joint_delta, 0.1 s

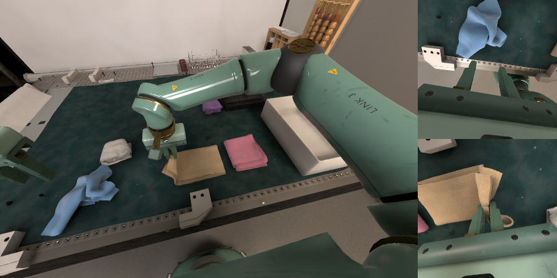R joints 109 4 -106 90 -107 87 57, 458 47 895, 0 2 -100, -3 100 2, 11. L joints 132 73 -107 128 143 -116 88, 386 315 1013, 0 0 -100, -8 -100 0, 42. Torso joints 259. Base. Camera 175 -17 1289, 63 -15 -76, -22 -97 0

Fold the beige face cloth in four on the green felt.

R498570513559499476501495 L500499500500500500501500 B500500500
